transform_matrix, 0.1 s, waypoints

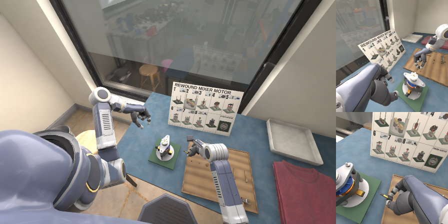R 397 6 83, -26 36 -89, 96 -3 -29, 3, tips 15 34 124, 16 58 126, 7 45 62, -10 43 56, -22 42 51. L 401 259 230, -24 -41 -88, -86 52 -1, 13, tips 15 -27 125, 15 -66 126, 7 -43 74, -10 -41 66, -21 -39 60. Base. Camera 105 27 764, 60 22 -77, 34 -94 0
right matrix: 0.133 0.956 -0.261 0.397 0.931 -0.030 0.364 0.006 0.341 -0.291 -0.894 0.083; gripper: 0.003; thumb: 0.015 0.034 0.124; index: 0.016 0.058 0.126; middle: 0.007 0.045 0.062; ring: -0.010 0.043 0.056; little: -0.022 0.042 0.051
left matrix: -0.457 -0.857 -0.239 0.401 -0.754 0.516 -0.408 0.259 0.473 -0.006 -0.881 0.230; gripper: 0.013; thumb: 0.015 -0.027 0.125; index: 0.015 -0.066 0.126; middle: 0.007 -0.043 0.074; ring: -0.010 -0.041 0.066; little: -0.021 -0.039 0.060
base: 0.000 0.000 0.000

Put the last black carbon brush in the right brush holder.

right matrix: 0.117 0.930 -0.349 0.380 0.978 -0.047 0.204 0.037 0.173 -0.365 -0.915 0.053; gripper: 0.000; thumb: 0.019 0.063 0.111; index: 0.021 0.029 0.112; ring: -0.010 0.042 0.056; little: -0.021 0.041 0.052
left matrix: -0.530 -0.814 -0.239 0.386 -0.740 0.581 -0.337 0.317 0.413 -0.002 -0.911 0.230; thumb: 0.015 -0.027 0.124; index: 0.016 -0.066 0.126
